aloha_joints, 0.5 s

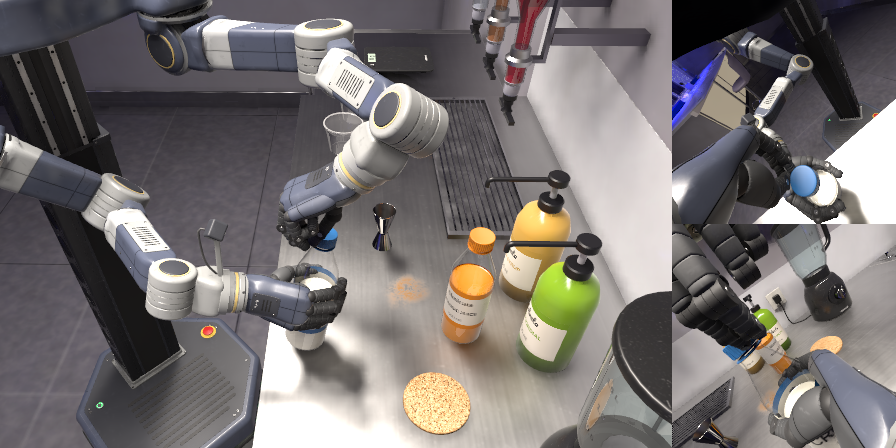R joints -67 44 73 85 26 -67 4, 533 144 110, -8 93 -35, 100 8 -1, 31, tips 15 24 123, 21 72 124, 4 69 123, -13 72 121, -27 82 109. L joints 14 98 -85 34 126 -115 -110, 540 112 220, 0 -3 -100, 79 62 -2, 0, tips 13 -46 121, 24 -54 125, 6 -56 125, -10 -42 58, -21 -41 53. Torso joints 626. Camera 962 -244 749, -54 51 -67, 69 72 0
[0.236, 1.712, -1.477, 0.591, 2.208, -2.011, -1.926, 0.00, 0.013, -0.046, 0.121, 0.024, -0.054, 0.125, 0.006, -0.056, 0.125, -0.010, -0.042, 0.058, -0.021, -0.041, 0.053, -1.168, 0.767, 1.277, 1.476, 0.460, -1.167, 0.063, 0.33, 0.015, 0.024, 0.123, 0.021, 0.072, 0.124, 0.004, 0.069, 0.123, -0.013, 0.072, 0.121, -0.027, 0.082, 0.109, 0.626]

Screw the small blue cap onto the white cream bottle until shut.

[0.357, 1.696, -1.449, 0.740, 2.234, -1.858, -1.698, 0.51, 0.015, -0.011, 0.124, 0.024, -0.077, 0.126, 0.006, -0.079, 0.125, -0.010, -0.041, 0.062, -0.021, -0.040, 0.057, -1.170, 0.761, 1.287, 1.479, 0.478, -1.160, 0.052, 0.17, 0.015, 0.045, 0.118, 0.021, 0.061, 0.123, 0.004, 0.068, 0.122, -0.013, 0.069, 0.120, -0.026, 0.081, 0.109, 0.627]
